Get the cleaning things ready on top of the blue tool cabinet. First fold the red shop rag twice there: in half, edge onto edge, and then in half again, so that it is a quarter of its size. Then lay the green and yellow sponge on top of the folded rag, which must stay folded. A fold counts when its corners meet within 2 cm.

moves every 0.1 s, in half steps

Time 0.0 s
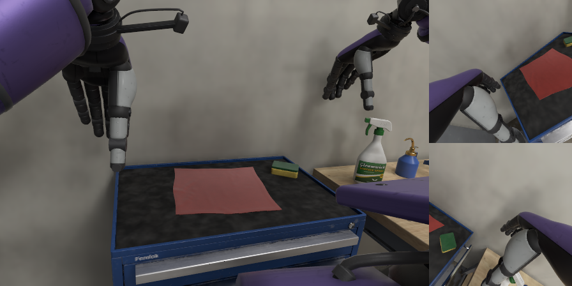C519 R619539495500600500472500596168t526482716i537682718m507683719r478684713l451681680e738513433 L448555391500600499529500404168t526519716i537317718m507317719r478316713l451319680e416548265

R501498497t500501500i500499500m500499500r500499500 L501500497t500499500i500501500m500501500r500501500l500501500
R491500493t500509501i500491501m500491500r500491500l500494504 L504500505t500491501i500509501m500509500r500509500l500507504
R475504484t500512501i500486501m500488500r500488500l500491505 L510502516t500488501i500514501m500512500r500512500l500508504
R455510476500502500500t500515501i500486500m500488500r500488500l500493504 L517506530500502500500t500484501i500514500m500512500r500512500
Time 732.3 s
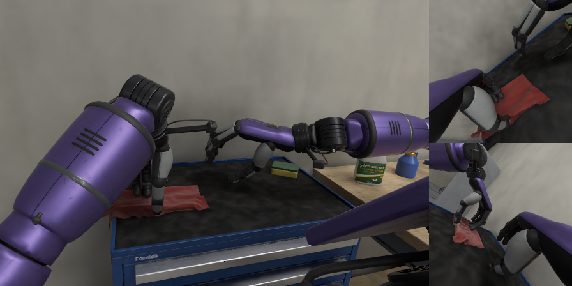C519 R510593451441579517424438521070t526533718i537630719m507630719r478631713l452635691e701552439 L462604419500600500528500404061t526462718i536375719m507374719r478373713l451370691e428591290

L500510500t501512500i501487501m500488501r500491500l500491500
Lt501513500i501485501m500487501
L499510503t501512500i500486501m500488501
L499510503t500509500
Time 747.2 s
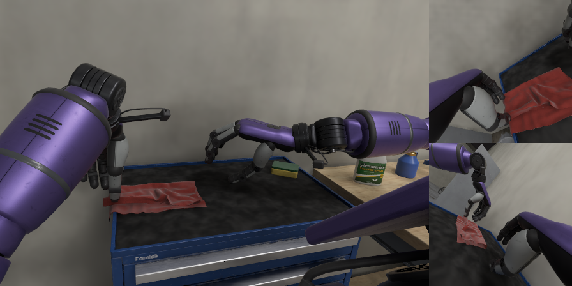C519 R510593452441579517424438521070t526533718i537630719m507630719r478631713l452635691e701552439 L432599422499600502541503409049t526455718i537380720m507380719r478379713l452376691e424585283

L497506510497500499500
L497506510
L498506507498500501500
L498504505
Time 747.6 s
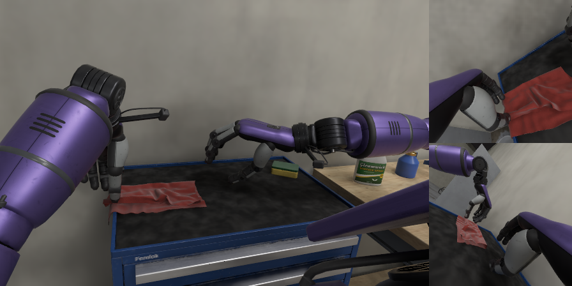C519 R510593452441579517424438521070t526533718i537630719m507630719r478631713l452635691e701552439 L431601425500600499541500409049t526455718i537380720m507380719r478379713l452376691e425585287

L498502505500498500500
hold
hold
hold
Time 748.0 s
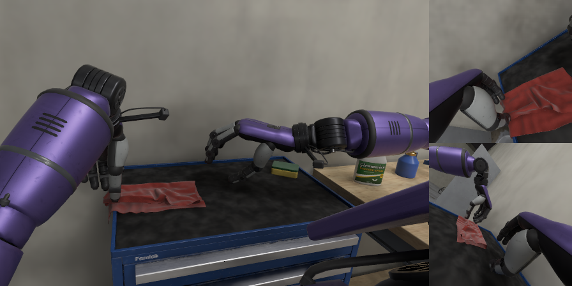C519 R510593452441579517424438521070t526533718i537630719m507630719r478631713l452635691e701552439 L431601425500600499541499409049t526456718i537381720m507380719r478379713l452376691e425585288

hold
hold
L501502497
hold
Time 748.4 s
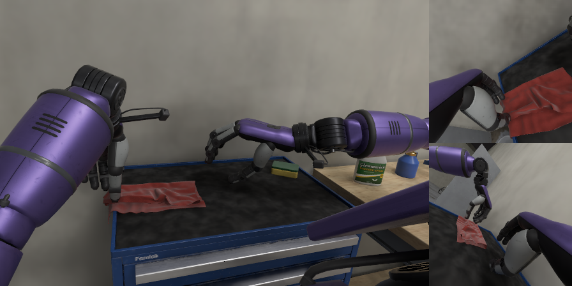C519 R510593452441579517424438521070t526533718i537630719m507630719r478631713l452635691e701552439 L431601425500600500541500409049t526455718i537381720m507380719r478379713l452376691e425585288

hold
Lt500501500
hold
hold
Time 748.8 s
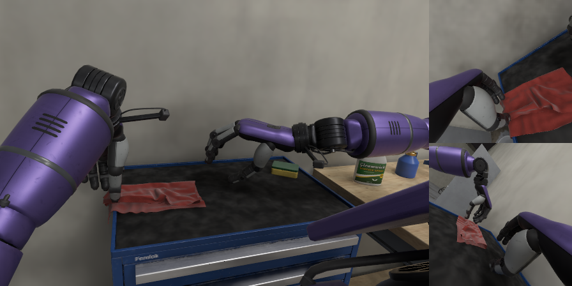C519 R510593452441579517424438521070t526533718i537630719m507630719r478631713l452635691e701552439 L431601425500600500541500409049t526456718i537381720m507380719r478379713l452376691e425585288

hold
L501504497
L501506497499500498500
hold
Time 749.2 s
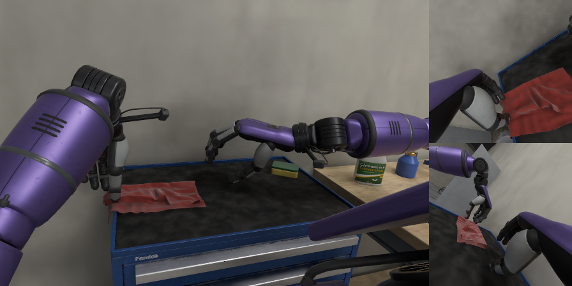C519 R510593451441579517424438521070t526533718i537630719m507630719r478631713l452635691e701552439 L431601425500600500541500409049t526456718i537381720m507380719r478379713l452376691e425585288

hold
L502506495498502501500t501510500i500491500m500492500r500492500l500492500
L504506492t501521500i500480499m500483500r500484500l500483500
L503506490500502500500t501532499i500468499m500476500r500483500l501481500
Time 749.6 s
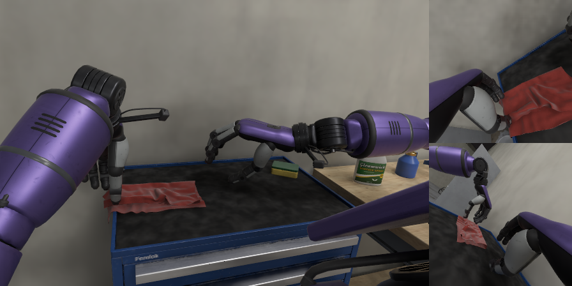C519 R510593451441579517424438521070t526533718i537630719m507630719r478631713l452635691e701552439 L432601425500600499540499409073t527468718i537370719m507368719r478368713l452363692e425585287

L503506490500502500500t500533498i499465498m500480500r500482500l501484500
L501504491t500526498i499473498r500486500
L501504491500502500500t500513499i500483498l499493500
L501500491t499493501i500494500
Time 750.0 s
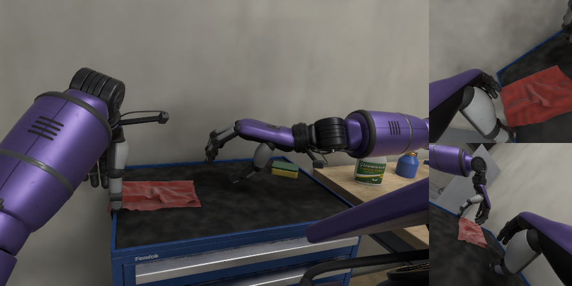C519 R510593452441579517424439521070t526533718i537630719m507630719r478631713l452635691e701552439 L432602423500600500539500408126t527497716i536337716m507353719r478351713l452349692e425586285

L503498490499502498500t499487502i501501501
L503500490t499487502i501510503
L501500491500502500500t500490501i501514502
L501502491i500515502
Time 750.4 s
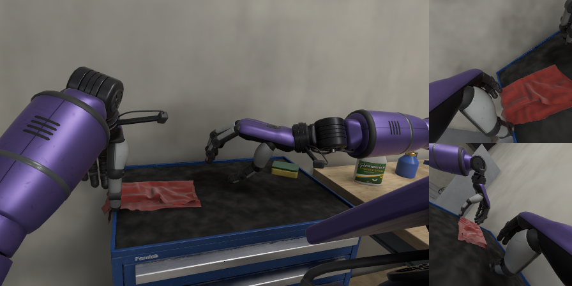C519 R510593452441579517424438521070t526533718i537630719m507630719r478631713l452635691e701552439 L432601422500600500538500407108t526483718i537346719m507352719r478351713l452348692e424585283

L503504490t500495500i500512501
L504504492498502501500t500498500i500504501m500501500r500503500l500502500
L503504490t500496500i500502500m500503500r500506500l500505500
L505504490497502499500t500495500i500502500l500505499
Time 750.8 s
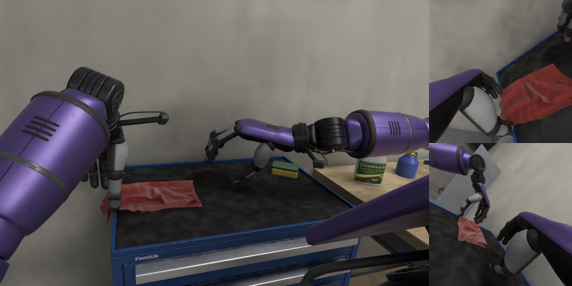C519 R510593452441579517424439521070t526533718i537630719m507630719r478631713l452635691e701552439 L433601421499600500538500407100t527479718i536351720m507354719r478355713l452352692e424585282

L505504490t500498500r500504500
L503504490499502498500m500502500r500503500l500503500
L503504490i501503500m500502500
L502504489497502499500m500502500r500502500
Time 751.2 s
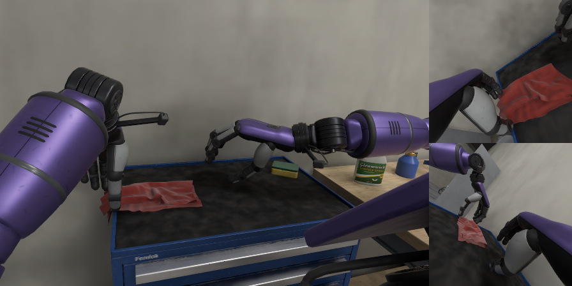C519 R510593451441579517424438521070t526533718i537630719m507630719r478631713l452635691e701552439 L433601419500600500537500407096t527477718i536352720m507357719r478359713l452356691e424585280

L502504489m500502500r500502500l500502500
Li500502500
hold
Lr500501500
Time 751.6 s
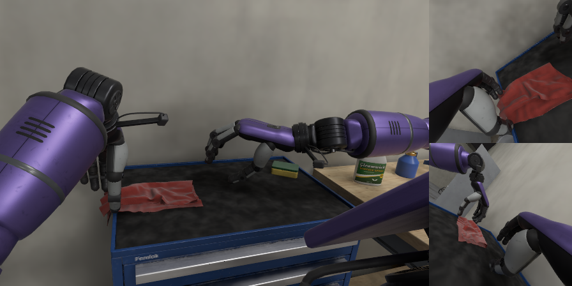C519 R510593452441579517424438521070t526533718i537630719m507630719r478631713l452635691e701552439 L433601419500600500536500407096t527478718i537353719m507358719r478360713l452357691e423584279

hold
Li500502500
L500502500493502498500t500502500m500499500r500499500l500498500
L499498503488500496500t500503500i500501500m500497500r500495500l500495500
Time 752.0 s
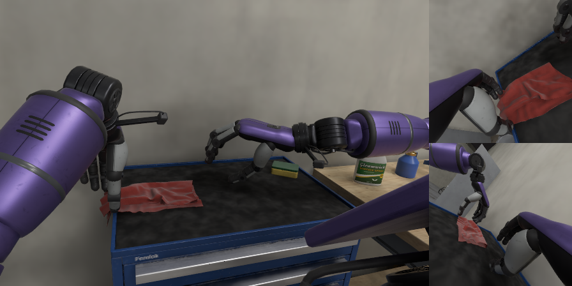C519 R510592451441579517424438521070t526533718i537630719m507630719r478631713l452635691e701552439 L433601419500600498536498407097t527479718i537353719m507358719r478360713l452356691e424584281

L498496505485500493500t500504500m500496500r500492500l500494500
L499496503485500495500l500494500
L500500500490500497500m500498500
L501502497t500501500
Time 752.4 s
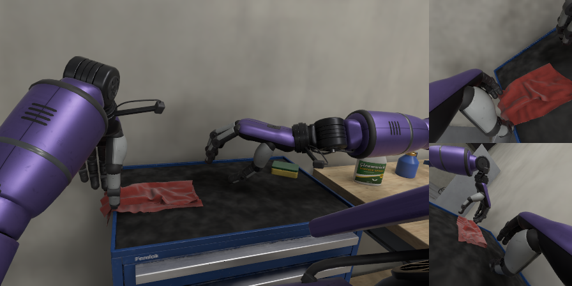C519 R510593452441579517424438521070t526533718i537630719m507630719r478631713l452635691e701552439 L433600420504600491536490407102t527482718i536353719m507354719r478353713l452349691e425583289

hold
hold
L500502500493500498500t500496500i500505500m500504500r500504500l500503500
L498500505490500495500t500488500i500512500m500512500r500512500l500511500
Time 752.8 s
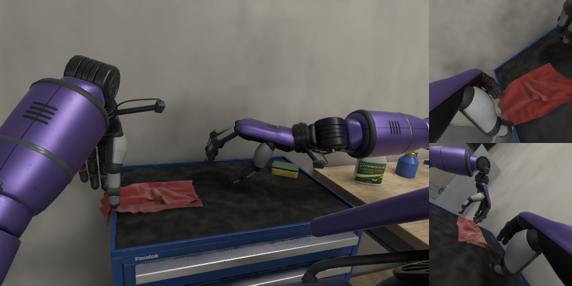C519 R510593451441579517424438521070t526533718i537630719m507630719r478631713l452635691e701552439 L433600419504599490536489407101t526482718i537354719m507354719r478354713l452350691e425583290

L497500510487498494500i500512500m500512500l500511500
L498500507488498496500t500490500i500512500m500512500r500512499l500510500
L499500504489500498500t500491500i500512500m500512500r500513499l500510500
L499500504491500499500t500491500i500511500m500511500r500511500l500511500
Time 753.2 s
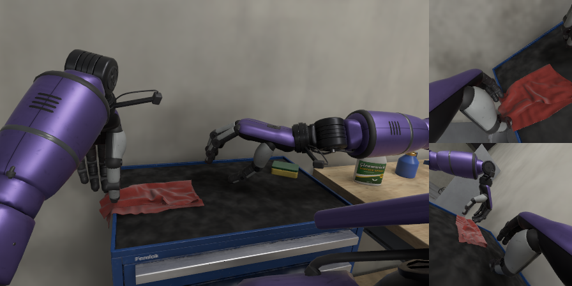C519 R510593451441579517424438521070t526533718i537630719m507630719r478631713l452635691e701552439 L432599421508598481536480409067t527466718i536372719m507373720r478373712l452367691e426581298

L498500505494498500500t500491500i500504501m500506500r500504500l500509500
L499500504497498499500t500497500i500503501m500503500r500502500l500504500
L499500504497498499500t500496500i500502500l500502500
L499502504t500497499i500503499m500503499r500508500l500507500
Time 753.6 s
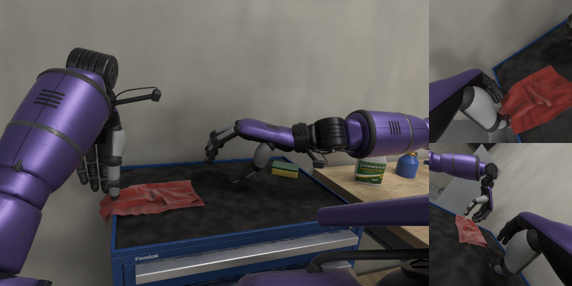C519 R510593451441579517424438521070t526533718i537630719m507630719r478631713l452635691e701552439 L432599423509597479537477410055t527460718i536379719m507378719r479376713l452373691e427580302

L498502507498500501500t499498500i501500500m500500499r500501500l500501500
L498500505498498501500m500499500
L499500504500498500500i501497501m500499501
L499502504i500496501
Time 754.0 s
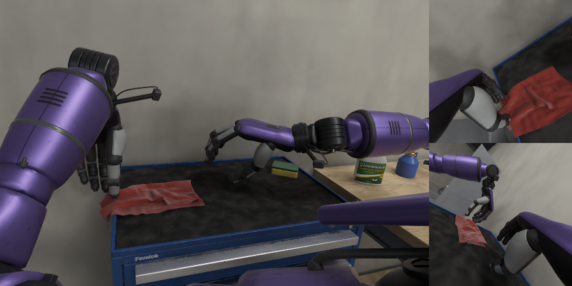C519 R510593452441579517424438521070t526533718i537630719m507630719r478631713l452635691e701552439 L432599424509597478538476411053t526459718i537381719m507377719r478377713l452374691e428580304

L499504503503498501500i500496501
L501504502505498502500i500495501
L501506497513498506500
L502508493518498508500i500494501
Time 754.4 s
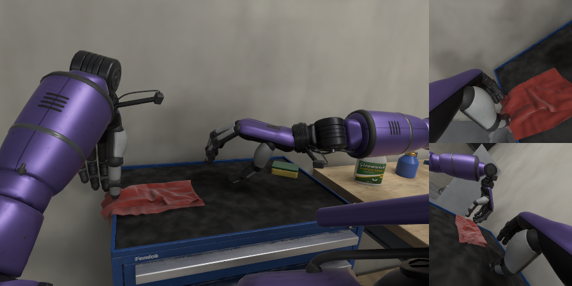C519 R510593452441579517424439521070t526533718i537630719m507630719r478631713l452635691e701552439 L431600425506599485540483410053t526459718i537380719m507378720r478377713l452374691e428581302

L502510489518500508500i500494501
L503510490517500506500i500494501
L502510493515500505500
L502510493510500503500
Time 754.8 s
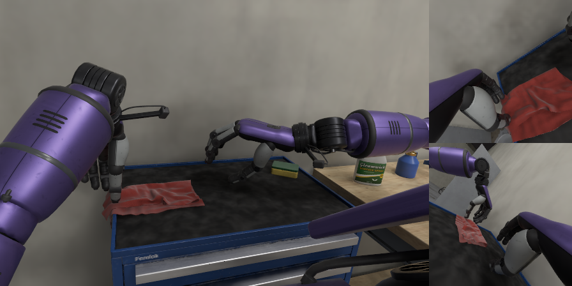C519 R510593451441579517424439521070t526533718i537630719m507630719r478631713l452635691e701552439 L432601425500600498540498409055t526459718i537376720m507378720r478377713l452374691e425585289

L500508494507500502500
hold
Li500499501
Li500502500
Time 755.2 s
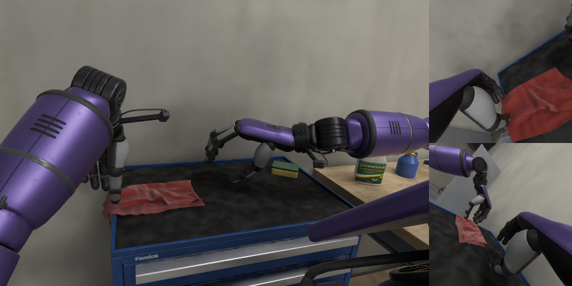C519 R510593452441579517424438521070t526533718i537630719m507630719r478631713l452635691e701552439 L432601425500600500540500409056t526459718i537375720m507378720r478377713l452374691e425585286

Lt501500500i500503500
L501508496
Lt501499499i500503499
L501506496500500500500
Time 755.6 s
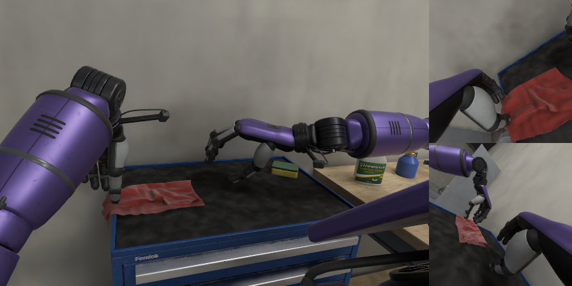C519 R510593451441579517424438521070t526533718i537630719m507630719r478631713l452635691e701552439 L432601425500600500540500409054t526458717i537378719m507378720r478377713l452374691e425585286

Li500502499
L501506497
hold
hold
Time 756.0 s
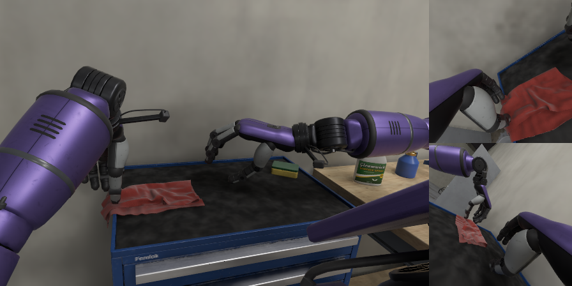C519 R510593452441579517424438521070t526533718i537630719m507630719r478631713l452635691e701552439 L432601425500600500540500409054t526458717i537379719m507378720r478377713l452374691e425585286

Lt500501500i500499500m500501499r500503500l500503500
Lt500497500i500501500m500502499r500506500l500505500
Lt501494499i500502500m500503499
L501504497503500501500t501493499
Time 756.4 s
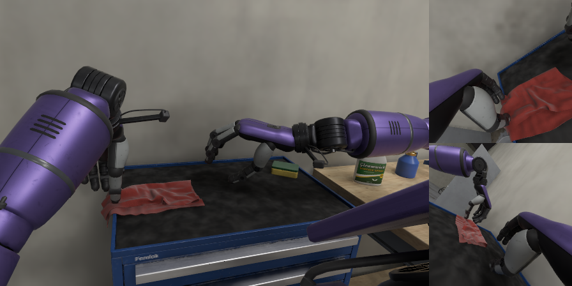C519 R510593452441579517424438521070t526533718i537630719m507630719r478631713l452635691e701552439 L432601425500600500541500409049t526455717i537380719m507380719r479383713l452378691e425585286

L501502496510500505500t500497500i500501500m500501500r500499500l500499500e501508491
L501498491517500506500t500503501i500498500m500498500r500495500l500496500
L502496489521498510500t500506502i500497501m500496501r500494500l500494500
L501496491521498510500t500507502r500495500
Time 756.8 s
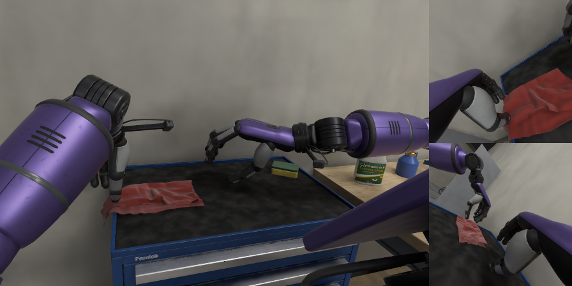C519 R510593451441579517424439521070t526533718i537630719m507630719r478631713l452635691e701552439 L432600424493599512541514410050t527455717i537378719m507378719r478378713l452374691e423585278

L502500493512500504500t499507501
Lt499506501
Lt499507501
Lt499507501
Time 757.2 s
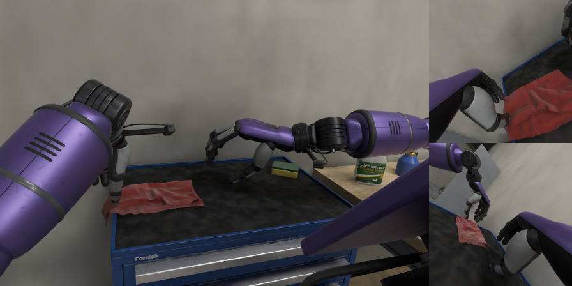C519 R510593452441579517424438521070t526533718i537630719m507630719r478631713l452635691e701552439 L432599424493599515541517410053t527457717i537377720m507377719r478376713l452373691e423585273

Lt499507501
L501506496503500501500t499502501i500504500m500503500r500502500l500502500
L502504495505500502500t500497499i500503499m500502499r500507500l500507500
L504504492507500502500t501488498i500507499m500504499
